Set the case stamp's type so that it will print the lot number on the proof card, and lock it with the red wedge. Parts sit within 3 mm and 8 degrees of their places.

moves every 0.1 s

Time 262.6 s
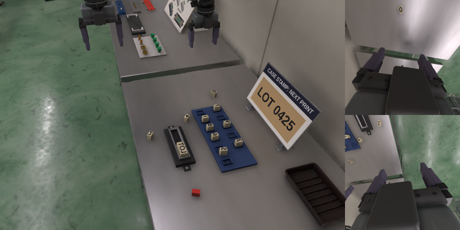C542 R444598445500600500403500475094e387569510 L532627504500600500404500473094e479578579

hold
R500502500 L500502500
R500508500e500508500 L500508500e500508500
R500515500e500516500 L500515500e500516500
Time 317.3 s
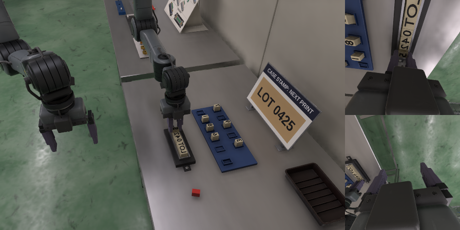C542 R434628366500600500403500475094e377599431 L501667419499600500403499474023e471607504

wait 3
L499500500
L499501500
L499502500
L499503500
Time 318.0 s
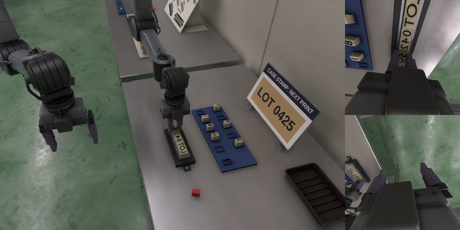C542 R434628366500600500403500475094e377599431 L501667419499600500403500474023e471607504

L499503499
L500502499
L500502499
hold
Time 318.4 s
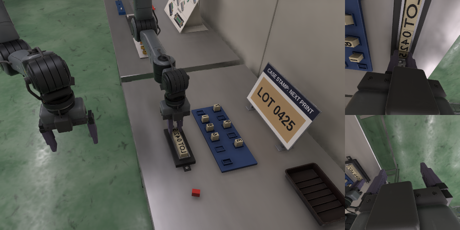C542 R434628366500600500403500475094e377599431 L501668418499600500403499474023e471607503

L500501500
hold
hold
L500501500
hold
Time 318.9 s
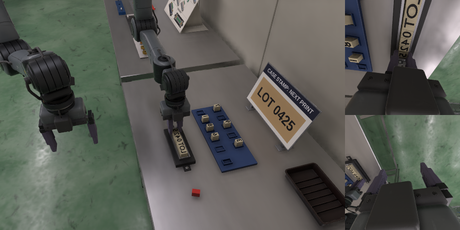C542 R434628366500600500403500475094e377599431 L501669418499600500403499474023e471607503

hold
hold
L500501499
hold
L500500500
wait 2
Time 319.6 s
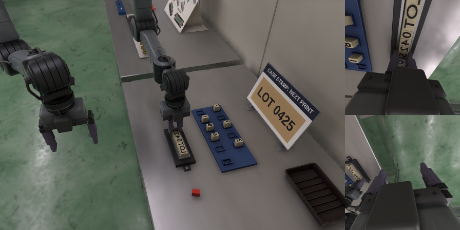C542 R434628366500600500403500475094e377599431 L501669418499600500403499474023e471607503

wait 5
L500500499
hold
hold
hold
L500500499
hold
hold
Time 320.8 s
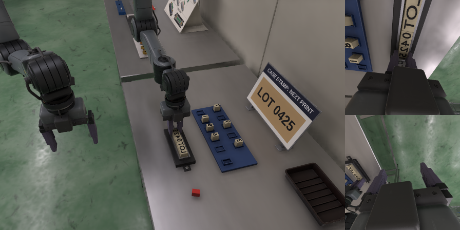C542 R434628366500600500403500475094e377599431 L501669418499600500403499474023e471608503

L500500500500500500515
L500500500500500500511
hold
hold
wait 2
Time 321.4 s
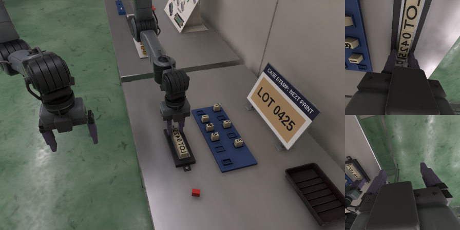C542 R434628366500600500403500475094e377599431 L501669418499600500403499474034e471608503

hold
L500498499
L500495499
L500492499
L500490500
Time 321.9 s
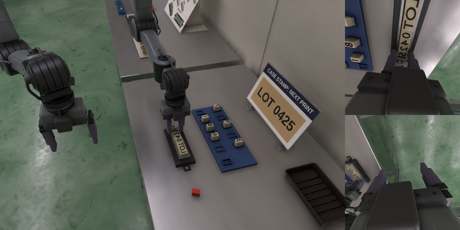C542 R434628366500600500403500475094e377599431 L501667417499600500403499474034e471608503

L500489501
L500489500
L499493500
hold
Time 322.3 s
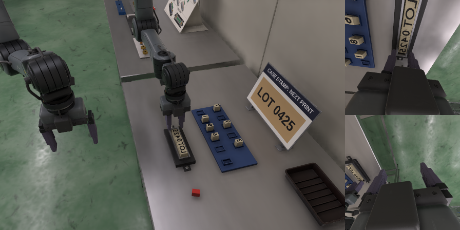C542 R434628366500600500403500475094e377599431 L501663418499600500403499474034e472607503

hold
L501499497500501500500
L503498493500502500504
L505496487500504500500
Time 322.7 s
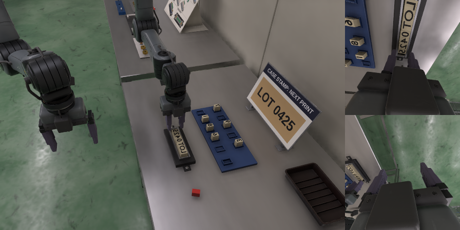C542 R434628366500600500403500475094e377599431 L501662417499600500403499475034e472608502

L506494481500506500500
L508495473500506500500
L509497467500506500500
L509497464500506500500
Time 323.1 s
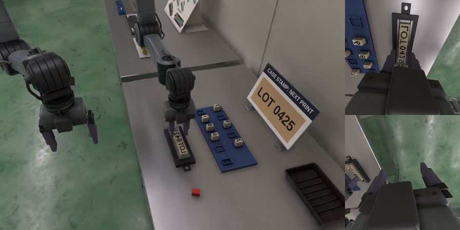C542 R434628366500600500403500475094e377599431 L505660405499600501401499485038e476608490

L509497463499506500500
L509497463499506500500
L508497463500506500500
L509497464500506500500
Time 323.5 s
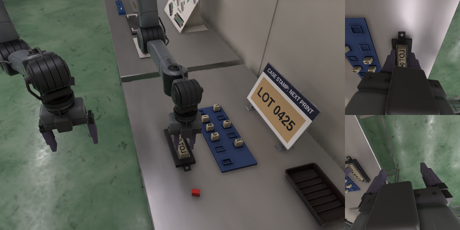C542 R434628366500600500403500475094e377599431 L509659388499600501400499494038e480606474

L511498464499506500504
L512500463499506500500
L511503462500506500500
L509506464500506500500
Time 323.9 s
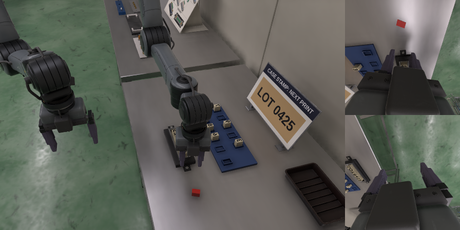C542 R434628366500600500403500475094e377599431 L513659374499600500400499502042e485599458

L508508467499506500500
L506512473499506499500
L504515480499506499500
L502512489499505500500
